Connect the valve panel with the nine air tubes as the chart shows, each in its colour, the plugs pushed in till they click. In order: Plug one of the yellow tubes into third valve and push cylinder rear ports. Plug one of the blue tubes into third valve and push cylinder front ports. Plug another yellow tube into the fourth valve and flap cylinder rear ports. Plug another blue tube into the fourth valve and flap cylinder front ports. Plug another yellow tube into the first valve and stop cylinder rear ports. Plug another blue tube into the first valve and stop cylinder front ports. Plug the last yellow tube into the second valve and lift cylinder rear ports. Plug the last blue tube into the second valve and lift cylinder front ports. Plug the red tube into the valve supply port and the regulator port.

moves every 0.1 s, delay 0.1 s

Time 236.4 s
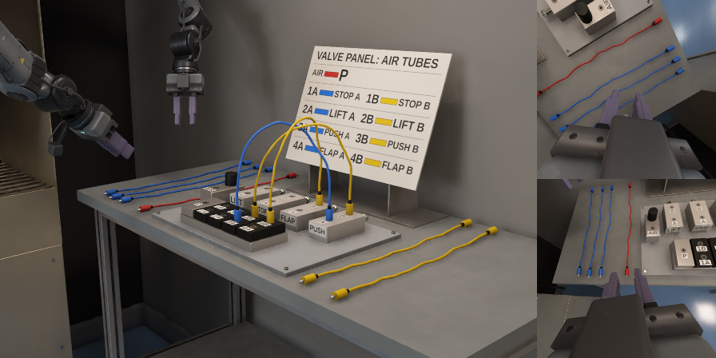C515 R418584613548568556576499436028e372491515 L443580682499594466400500501028e429478772

hold
hold
R499503505498501502500 L506504503503504500500
R498505510495501504500 L513508507506508500500
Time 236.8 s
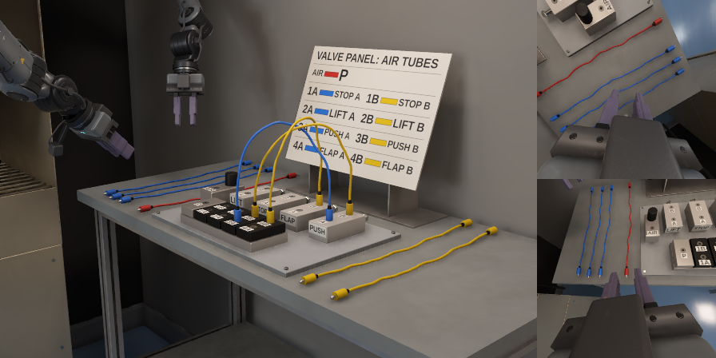C515 R418584613547568556576499436028e372491515 L443580682499594466400500501028e429478772

R499507514492502506500 L520511511509512499500
R498509516491502508500 L522514513510515498500
R497510518491502509500 L523515513511516498500
R497510518490503509500 L523515514511515498500
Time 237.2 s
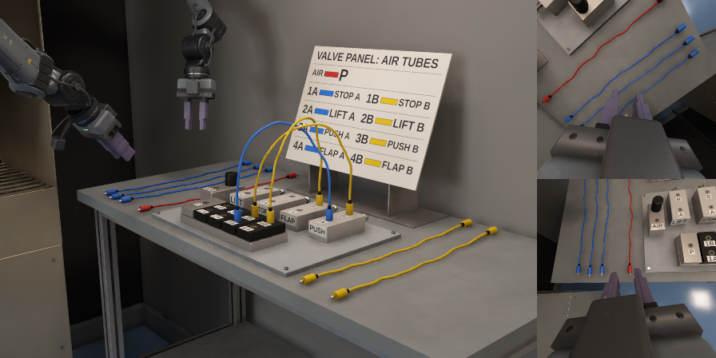C515 R417587618542577547575499434028e372497520 L450585687496597478402500518028e435482767

R497510517490503509500 L524515514511515497500
R497510518491502509500 L522515514511516496500
R498510517491502509500 L523515513511516495500
R497510517490503509500 L523515514511515494500
